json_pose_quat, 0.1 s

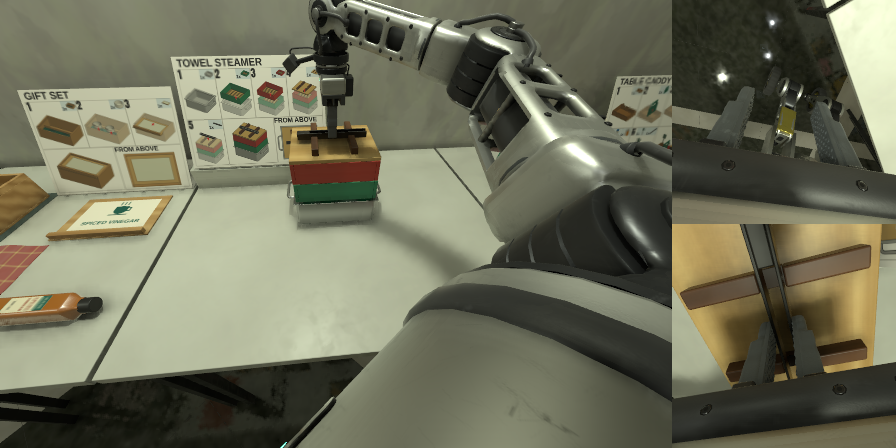R 524 -395 225, 0 0 -100, 82 -57 0, 17. L 330 265 233, 0 0 -100, 23 -97 0, 55. Base. Head -40 46. Camera 102 -52 458, 53 -45 -72, -64 -77 0
{"right": {"position": [0.524, -0.395, 0.225], "rotation": [0.000, -0.886, -0.464, -0.002], "gripper": 0.017}, "left": {"position": [0.330, 0.265, 0.233], "rotation": [0.002, 0.993, 0.114, 0.001], "gripper": 0.055}, "base": [0.000, 0.000, 0.000], "head": [-0.699, 0.800]}

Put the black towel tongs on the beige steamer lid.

{"right": {"position": [0.524, -0.394, 0.225], "rotation": [0.000, -0.885, -0.465, -0.001], "gripper": 0.036}, "left": {"position": [0.330, 0.265, 0.232]}}
